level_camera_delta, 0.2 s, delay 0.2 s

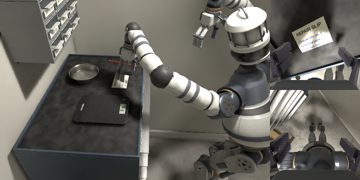R 341 500 968, 0 100 0, 75 0 66, 120. L -41 642 895, -14 99 -8, 50 14 86, 113. Camera 685, 0 64 77, 100 0 0

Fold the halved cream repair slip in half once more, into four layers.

R500500500500500500501 L480512503513452486505
